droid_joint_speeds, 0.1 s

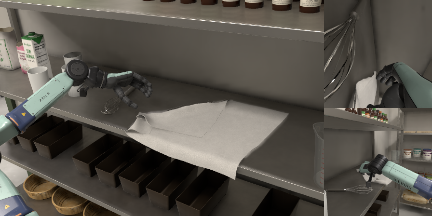R joints 60 -68 75 77 30 54 -15, 331 508 70, 61 -48 -62, 70 70 15, 59, tips 15 10 124, 21 84 125, 4 84 125, -12 85 122, -27 87 110. Camera 245 -662 640, 12 88 -46, 98 -17 -8

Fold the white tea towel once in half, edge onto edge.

[0.13, 0.29, -0.03, -0.08, 0.16, 0.21, 0.19, 0.27, 0.000, 0.000, 0.000, 0.000, 0.000, 0.000, 0.000, 0.000, 0.000, 0.000, 0.000, 0.000, -0.003, 0.012, -0.005]
